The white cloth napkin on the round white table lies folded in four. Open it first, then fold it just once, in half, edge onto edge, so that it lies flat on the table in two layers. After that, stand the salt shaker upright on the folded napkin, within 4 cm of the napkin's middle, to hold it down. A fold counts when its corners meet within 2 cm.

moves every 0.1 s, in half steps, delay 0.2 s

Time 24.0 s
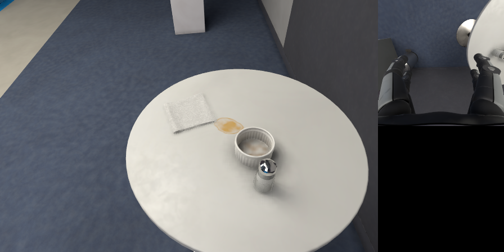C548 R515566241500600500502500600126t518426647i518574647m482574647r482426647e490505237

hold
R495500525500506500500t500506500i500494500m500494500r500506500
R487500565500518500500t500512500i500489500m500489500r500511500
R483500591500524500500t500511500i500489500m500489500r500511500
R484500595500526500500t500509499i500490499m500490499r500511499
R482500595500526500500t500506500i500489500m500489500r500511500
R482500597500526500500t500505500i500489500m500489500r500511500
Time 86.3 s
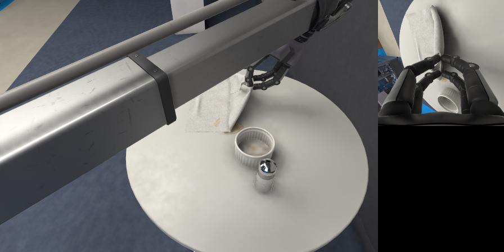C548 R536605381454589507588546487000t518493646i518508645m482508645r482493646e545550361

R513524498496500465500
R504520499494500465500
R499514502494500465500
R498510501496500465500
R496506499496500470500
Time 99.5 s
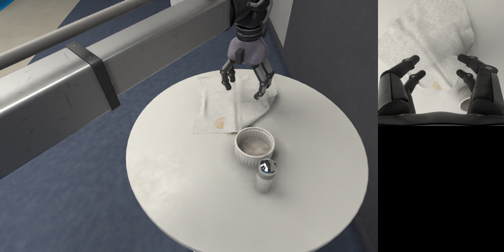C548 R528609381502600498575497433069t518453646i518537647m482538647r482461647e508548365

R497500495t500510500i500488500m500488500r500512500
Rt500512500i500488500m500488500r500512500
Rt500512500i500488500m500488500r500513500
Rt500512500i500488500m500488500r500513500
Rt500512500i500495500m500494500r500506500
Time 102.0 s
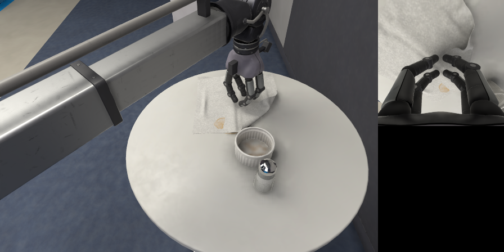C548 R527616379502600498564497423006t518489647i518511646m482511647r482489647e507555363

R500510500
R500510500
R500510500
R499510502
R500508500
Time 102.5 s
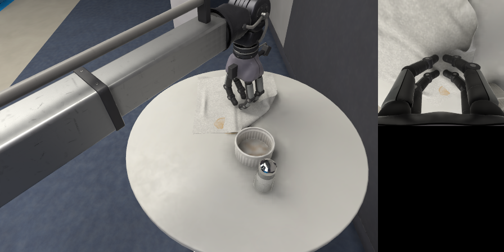C548 R527619379502600498564497423006t518489647i518511646m482511647r482489647e507557363

R500500500
hold
hold
Rt500498500
Rr500498500
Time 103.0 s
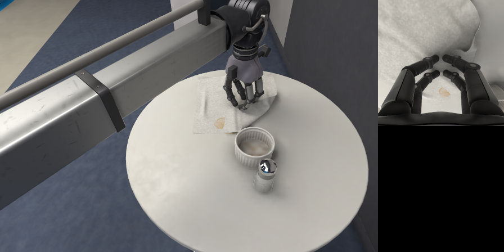C548 R526619379502600498564497423006t518489646i518511646m482511647r482489646e507558363

hold
hold
Rr500499501
R500502500t500500501r500499501
hold
Ri500501501
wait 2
R506502493t500495501i500505501m500504500r500495501
R512502489t500488500i500512500m500509500r500488501
R513502485t500481500i500520500m500514500r500481500
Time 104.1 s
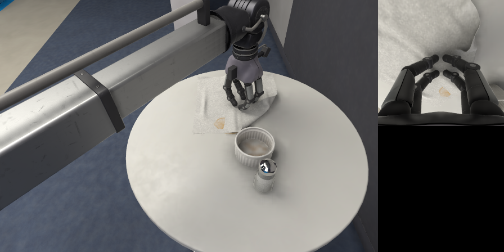C548 R526619379502600498564497423006t518489647i518511646m482511647r482489646e508558362

R515502486t500476499i500526499m500517500r500475499
R513502485t500472499i500530498m500519500r500470499
R513500485t500470497i500531496m500520500r500467497
R513500485t500470496i500520499m500522500r500466496
R512500487t500483499i500511501m500521500r500468495
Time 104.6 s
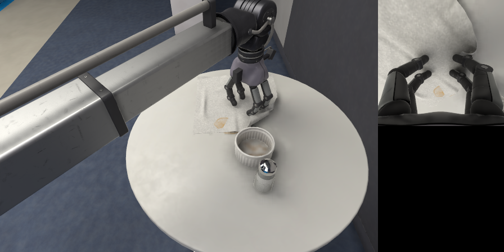C548 R529619375502600498564498423065t518460646i518540646m482531647r482463645e511558359

R512500487t500493502i500508502m500519500r500486500
R512500487t500496504i500510502m500518500r500496504
R512500487t500492503i500514501m500518500r500499505
R511500484t500488501i500514500m500516499r500495503
R511502484i500509500r500496501
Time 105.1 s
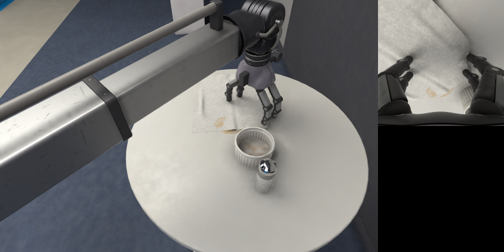C548 R533619371502600498564497423111t518435646i518563646m482561647r482431644e513558356

R512502487t500495499m500504500r500498501
R512500487t500498499
R513500485t500501500
Rr500504501
Rt500502501r500504502
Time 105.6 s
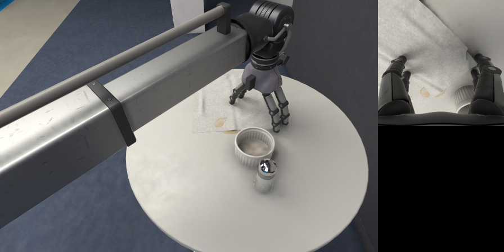C548 R536619367501600498564498423126t518424646i518574646m482574647r482423646e516558352

hold
Rr500504502
R500500500
R500490500r500505501e498490501
R500474500t500501501e498474501
R500460500t500501500r500501500e498462501
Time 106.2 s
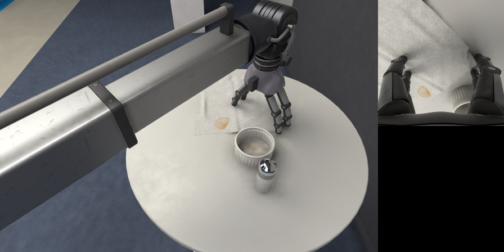C548 R536619367501600498564498423126t518426646i518574646m482574647r482427647e517557352

R500456500r500498499e499458502
R500464500r500497499e500462500
R500478500e500478500
hold
hold
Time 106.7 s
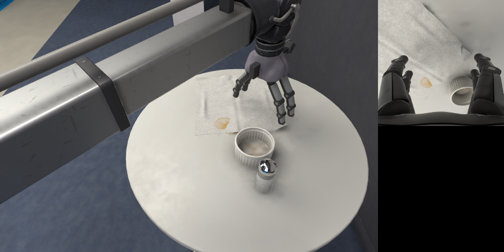C548 R536609367502600498564497423126t518427646i518574646m482574647r482427647e516548352

hold
hold
hold
R510500515500476500500t500504500i500496500m500496500r500504500
R518500530499452502500t500510500i500490500m500490500r500510500
R523500536501446502500t500512500i500488500m500489500r500512500
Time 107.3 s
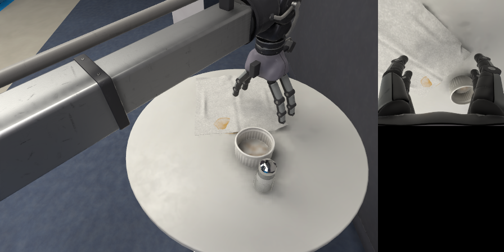C548 R537609368502600498569497428126t518427647i518573647m482573647r482427647e517548353

R523500534502444501500t500510500i500489500m500490500r500511500
R523500534502444501500t500507500i500489500m500490500r500511500
R523500536499444502500t500505500i500489500m500490500r500511500
R523500534499444502500t500505500i500489500m500490500r500511500
R522500532502448501500t500506500i500489500m500490500r500511500
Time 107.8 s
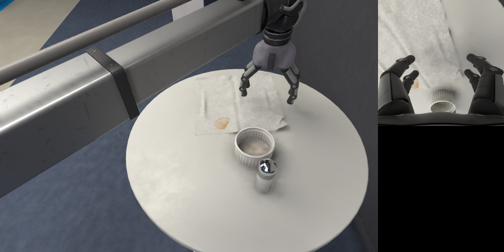C548 R543609378501600499596499472097t518442647i518555647m482556647r482445647e524548362

R515500521502468501500t500507500i500488500m500490500r500511500
R504500507500488500500t500508500i500488500m500489500r500511500
R500500500t500508500i500488500m500489500r500512500
Rt500508500i500488500m500489500r500512500
Rt500508500i500488500m500488500r500512500
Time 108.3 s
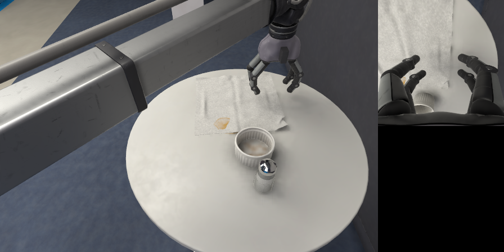C548 R546609382501600500600499498069t518453647i518538647m482541647r482461647e527548366

Rt500509500i500488500m500488500r500512500
Rt500512500i500495500m500488500r500506500
Rt500512500i500495500m500494500r500505500
Rt500512500m500495500
Rt500502500i500494499m500494499r500506499
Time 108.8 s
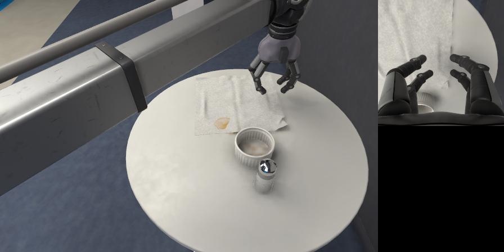C548 R546609382501600500600499497041t518468647i518525647m482525647r482475647e527548366

Rt500501500i500499500m500498500r500501500
Rt500502499i500498499m500498499r500502499
Rt500508498i500493498m500493498r500507498
R500502500t500503500i500501500m500501500r500499500
R500504500t500501500i500498500m500498500r500502500
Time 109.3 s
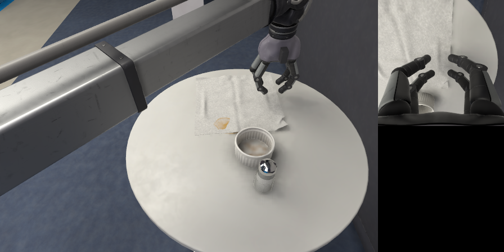C548 R546609382501600500600499497029t518476646i518521646m482520646r482480646e527548366

R500504500t500499501i500504501m500505501r500496501
R500504500
R500506500m500503500
R500508500
R500508500r500499500
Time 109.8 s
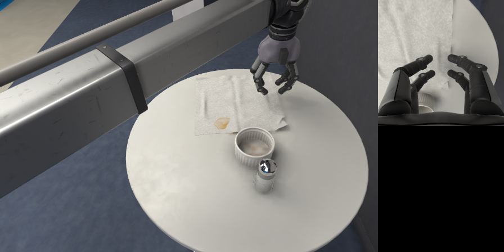C548 R546610382501600500600499497029t518477647i518522646m482523647r482478646e527549366

R500508500
R500508500
R500508500
R500508500
R500510500
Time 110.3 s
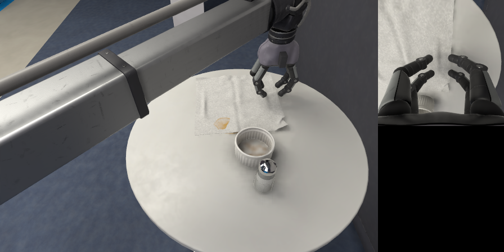C548 R546613382501600500600499497029t518477647i518522646m482523646r482477646e527551366

R500510500
R500510500
R500510500
R500512500
R500512500
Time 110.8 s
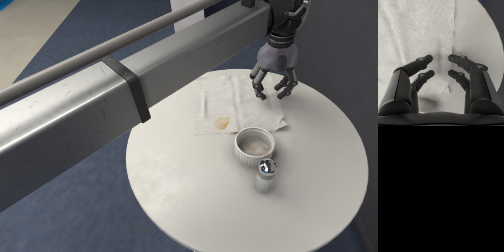C548 R546615382501600500600499497029t518477647i518522646m482523646r482477646e527554366

R500510500
R500510500
R500510500
R500510500
R500508500
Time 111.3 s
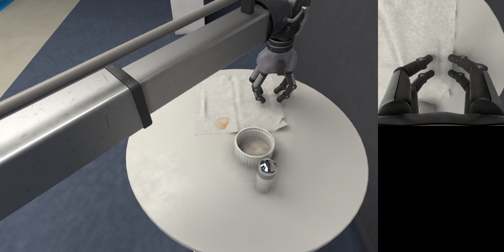C548 R546618382501600500600499497029t518477647i518522646m482523646r482477646e527557366

R500508500
R500508500
R502500501e500498500
Ri500501501m500500501
Rr500498501
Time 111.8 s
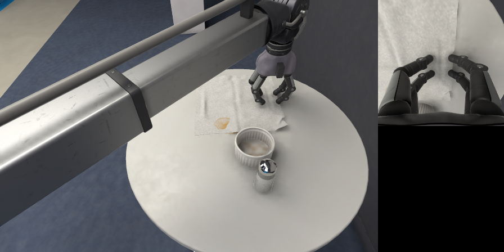C548 R546619382501600500600499497028t518478646i518522646m482523646r482478646e527558366

hold
Rr500499500
R496500501t500505500i500496500m500495500r500504500
R489500501i500495500
R485500500t500505500m500495500r500504500
R484500499t500505500i500495500m500495500r500504500
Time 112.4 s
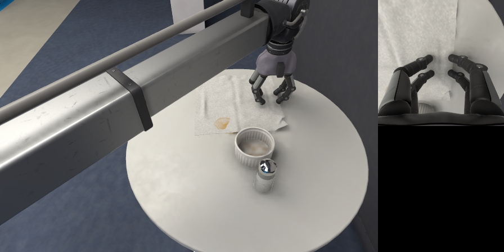C548 R546619382501600500600499497026t518479646i518521646m482521647r482479646e526558366

R485500500t500504500i500496500m500495500r500504500
R491500502t500504500i500496500r500504500
Rt500504500i500496500m500495500r500504500
Rt500504500i500496500m500496500r500504500
Rt500504500i500496500m500496500r500504500
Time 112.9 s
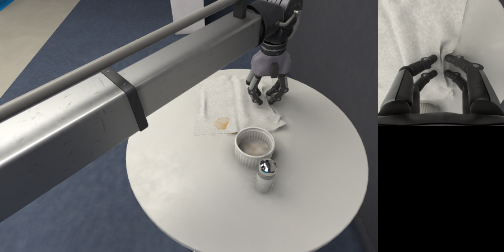C548 R543619382501600500600499497012t518487646i518514646m482513646r482485646e524558366

Rt500504500i500496500m500496500r500504500
Rt500504500i500496500m500496500r500504500
Rt500504500i500496500m500496500r500504500
Rt500504500i500496500m500496500r500504500
Rt500505500i500495500m500495500r500504500
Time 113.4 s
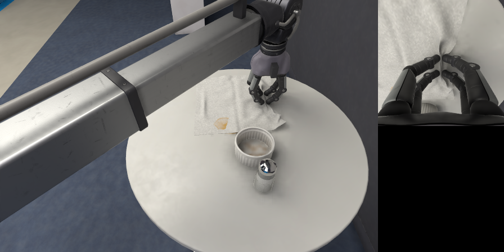C548 R543619382501600500600499497000t518493646i518509646m482508646r482490646e524558366

Rt500505500r500505500
R502498501t500501499i500499499m500494499r500506499
R502488501i500499499m500498499r500507499e500486500
R500474500t500505498i500494498m500494498r500506498e500472500
R498466499t500511496i500487495m500487494r500513494e500466500
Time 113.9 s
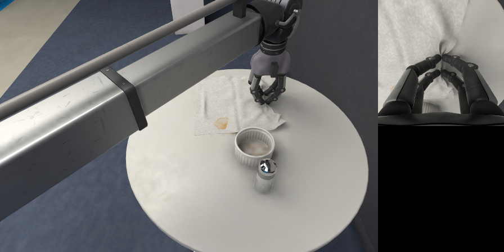C548 R543618382501600500600499497000t518493647i518509647m482507648r482491648e524557366

R500474500t500515493i500480491m500479489r500520489e500474500
Rt500517491i500477488m500476487r500522487
hold
hold
Rr500522488
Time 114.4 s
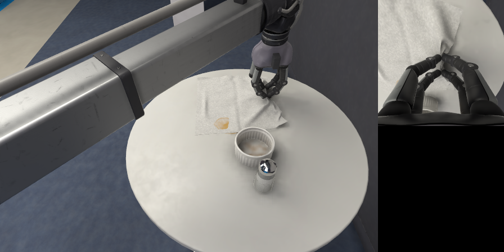C548 R543613382501600500600499497000t518494647i518509647m482507648r482492648e524552366

hold
hold
hold
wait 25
R498498499500500485500
R496496501498500470500
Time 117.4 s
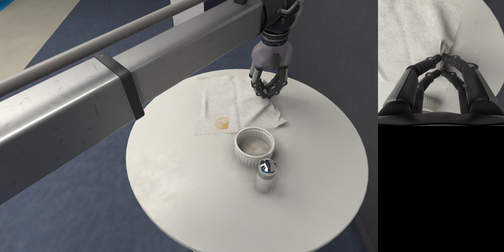C548 R543613382501600500600499497000t518494647i518509647m482507648r482492647e524552366

R492490500498500464500
R492486500500500465500
R485480500500500465500
R474476503498500464500
R454472501498500464500
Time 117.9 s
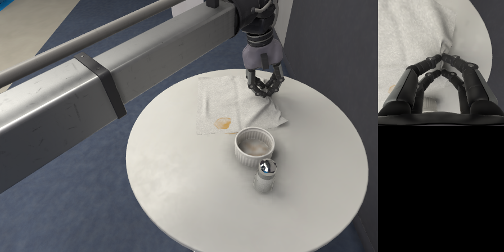C548 R542611382527596499596473497000t518494647i518509647m482507648r482492647e505552365

R437472502499500468500
R422478502500500477500
R416486502500500487500
R414498502499500498500
R416508502500500508500
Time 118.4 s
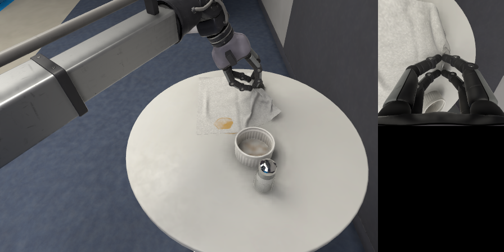C548 R527604383552585499585448497000t518495647i518509647m482507648r482492647e477552364

R426520503501500519500
R439526503502500530500
R458528502502500534500
R477524501502500536500
R489522501499500537500
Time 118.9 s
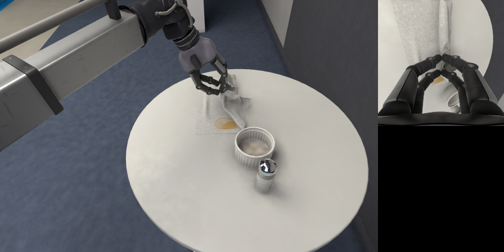C548 R507608383539592499592461497000t518495647i518509647m482507648r482492647e469552364

R498516499499500537500
R502512501501500538500
R504506501502500534500
R504502499501500519500
hold
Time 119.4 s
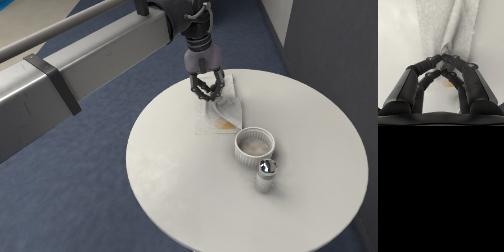C548 R504613383506600500600494497000t518495647i518509647m482507648r482492647e485552365

R498500499499500502500
R500500500
hold
hold
hold
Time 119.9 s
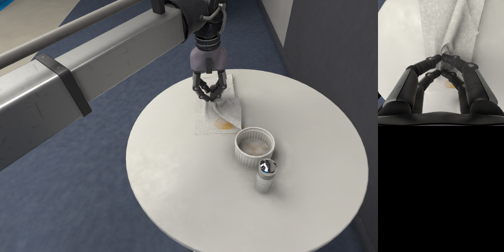C548 R504613383500600500600500497000t518495647i518509647m482507648r482492647e487552365

hold
hold
hold
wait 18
R504500499
R506500500
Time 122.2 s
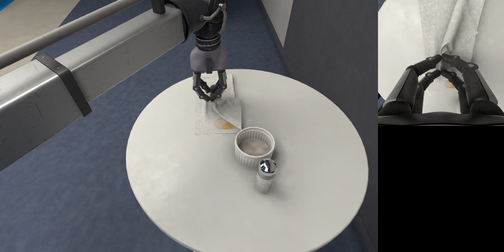C548 R504613383500600500600500497000t518495647i518509647m482507648r482492647e487552365

hold
R502500501
hold
hold
hold
hold
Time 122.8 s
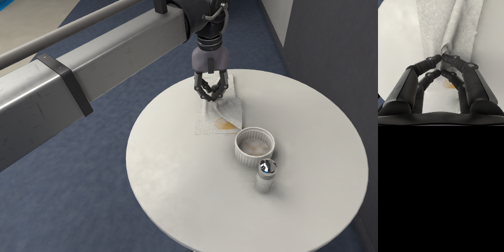C548 R505613383500600500600500497000t518495647i518509647m482507648r482492647e488552365

R500510500e499510498
R500522500e499522498
R500528500e499528498
R500524500e499524498
hold
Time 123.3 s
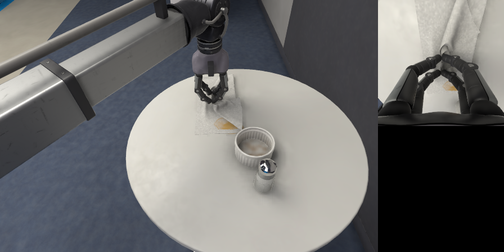C548 R505617383500600500600500497000t518495647i518509647m482507648r482492647e488555365

hold
hold
hold
R494500500t500516492
R485500500t500511494i500483492m500484491r500516491
R481500501t500497498i500498497m500499497r500501497
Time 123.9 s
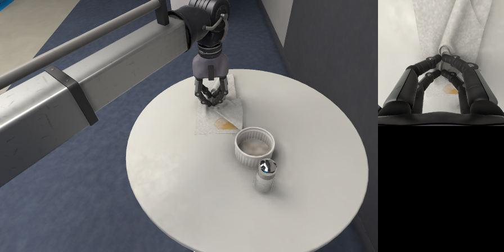C548 R505618383500600500600500497000t518495647i518509647m482507648r482492647e488557365

R483500501t500485499i500511499m500513499r500488499
Rt500483500i500515500m500516500r500485500
R496500501t500485501i500515501m500516501r500485501
Rt500494500i500508500m500509500r500492500
Ri500502500m500503500
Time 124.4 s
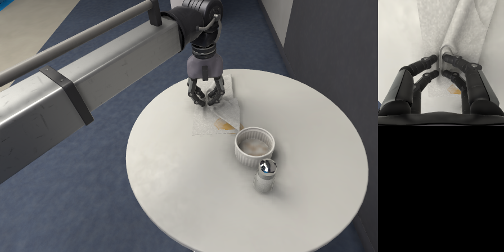C548 R501618383500600500600500497023t518480647i518518646m482518647r482482646e485557365

hold
R500498500
R500488500e501488498
R500472500e501474498
R500460500e501462498
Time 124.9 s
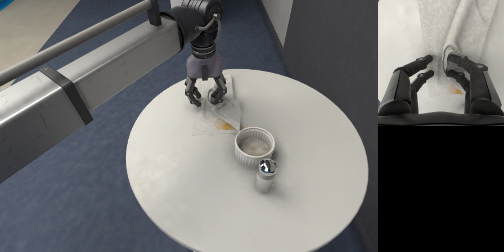C548 R501617383500600500600500497030t518477646i518523646m482523647r482477646e485556365

R500454500e501456498
R500462500e501462498
R500478500e501478498
hold
hold
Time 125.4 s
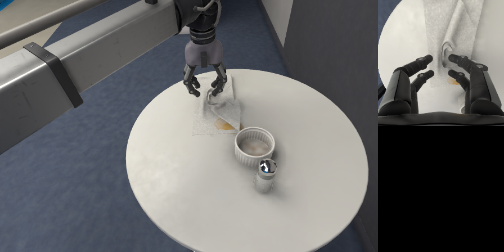C548 R501608383500600500600500497030t518477646i518523646m482523647r482477646e485546365

hold
hold
R521500508502528501500t500503500i500497500m500496500r500503500
R543500517501556502500t500508500i500491500m500491500r500508500
R551500519501564502500t500511500i500489500m500489500r500511500
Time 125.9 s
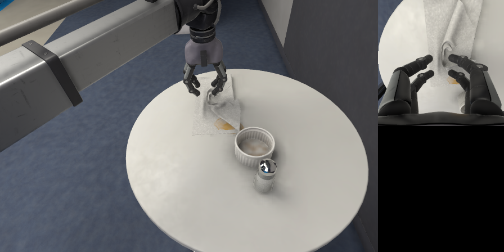C548 R503608384500600500599500489029t518477646i518522646m482523647r482477646e486546365

R551500517501564502500t500501500i500497499m500497499r500502500
R549498517501566502500t500506498i500491497m500490497r500509497
R547500518499562502500t500503500i500497500m500497500r500503500
R528500512500538500500t500503499i500496499m500496499r500504499
Rt500506498i500491497m500491497r500509497
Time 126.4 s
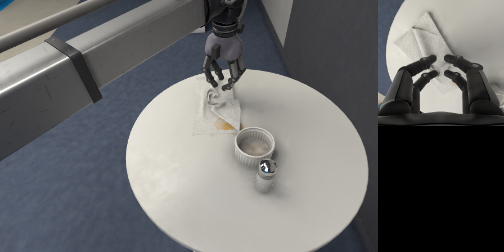C548 R516608389498600502575503434008t518487645i518511645m482511645r482488645e500546370

R500500500500502500500t500501501i500500501m500501501r500501501
Rt500503500i500497499m500496499r500504499
Rt500497502i500505503m500505503r500496503
Rt500498501
Rt500498501r500497502
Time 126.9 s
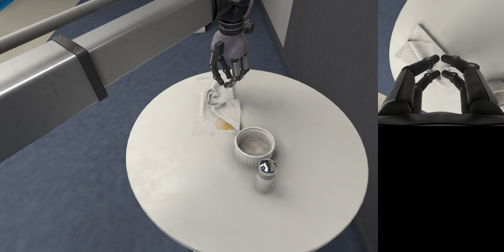C548 R517608390498600502571503430006t518489647i518510646m482511647r482489647e501546371

R500502500m500501500
hold
R500504500
R500504500
R500506500
R500506500
R500506500
